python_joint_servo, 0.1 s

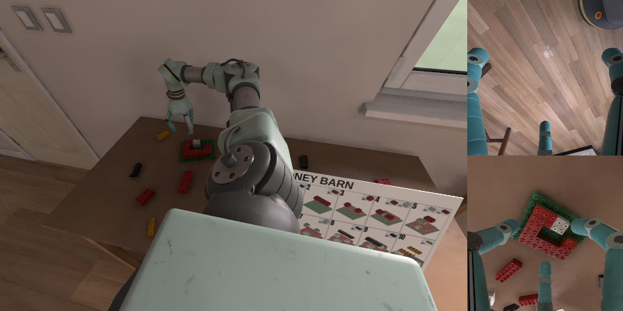R joints 56 80 -63 67 -123 98 -64, 383 -670 875, 0 0 -100, -94 -34 0, 74, tips 0 -45 147, 39 22 146, -39 22 147. L joints 110 39 66 113 -70 -115 -28, 50 606 1086, 0 0 -100, 0 -100 0, 142, tips 0 82 147, 71 -41 147, -71 -41 147. Torso joints 367. Base. Head -78 47. Camera 41 -79 1401, 14 -66 -73, -98 -21 0
right.servo_j([0.977, 1.401, -1.097, 1.173, -2.139, 1.711, -1.117])
right.gripper.move(0.074)
right.move_thumb(0.000, -0.045, 0.147)
right.move_index(0.039, 0.022, 0.146)
right.move_middle(-0.039, 0.022, 0.147)
left.servo_j([1.920, 0.678, 1.154, 1.971, -1.229, -2.007, -0.482])
left.gripper.move(0.142)
left.move_thumb(0.000, 0.082, 0.147)
left.move_index(0.071, -0.041, 0.147)
left.move_middle(-0.071, -0.041, 0.147)
torso.move(0.367)
base.move(0.000, 0.000, 0.000)
head.move(-1.357, 0.824)

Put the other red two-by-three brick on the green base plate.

right.servo_j([0.976, 1.402, -1.097, 1.174, -2.137, 1.710, -1.117])
right.move_middle(-0.039, 0.023, 0.147)
left.servo_j([1.921, 0.679, 1.153, 1.971, -1.229, -2.007, -0.483])
base.move(-0.001, 0.000, -0.002)
